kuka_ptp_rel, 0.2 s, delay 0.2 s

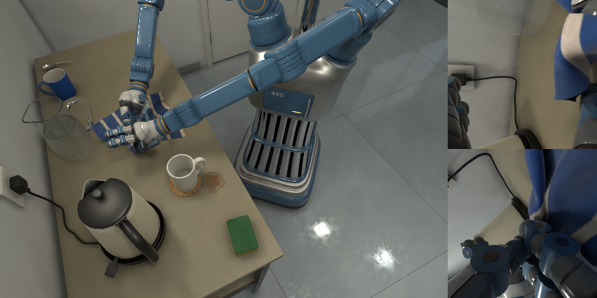R joints 90 64 54 100 76 20 47, 512 -459 868, 93 22 -28, -36 52 -77, 0, tips 0 0 113, 17 6 118, -19 6 118. L joints -29 102 33 34 -5 -5 -36, 597 -418 887, 55 -77 -34, -39 13 -91, 115, tips 0 71 116, 16 -71 117, -15 -71 117. Torso joints 167. Camera 951 52 1584, -51 -22 -83, -33 94 -4

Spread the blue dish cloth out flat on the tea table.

R: PTP_REL {A1 0.94, A2 0.28, A3 0.38, A4 1.00, A5 0.43, A6 -0.23, A7 -1.22}
L: PTP_REL {A1 -0.36, A2 0.28, A3 -0.05, A4 -1.07, A5 0.11, A6 0.64, A7 0.08}
